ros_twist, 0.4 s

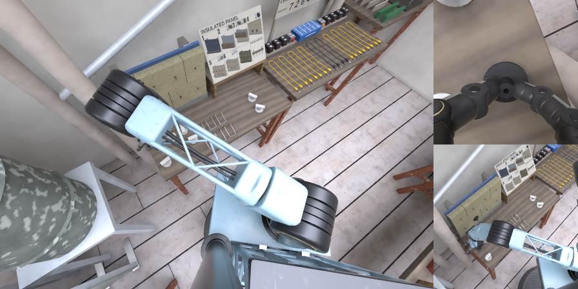R 401 629 28, 0 0 -100, -19 98 0, 12, tips 0 -18 175, 30 111 168, 0 17 177, -30 114 166. Base. Camera 0 212 1015, 41 6 -91, 14 -99 0

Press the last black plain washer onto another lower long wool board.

twist: {linear: {x: 0.000, y: -0.002, z: 0.034}, angular: {x: 0.00, y: 0.00, z: 0.00}}
gripper: {position: 0.000}
thumb: {thumb_x: 0.000, thumb_y: 0.000, thumb_z: 0.000}
index: {index_x: 0.000, index_y: -0.017, index_z: 0.011}
middle: {middle_x: 0.000, middle_y: 0.000, middle_z: 0.000}
ring: {ring_x: 0.000, ring_y: -0.025, ring_z: 0.014}
cmd_vel: {linear: {x: 0.000, y: 0.000}, angular: {z: 0.000}}
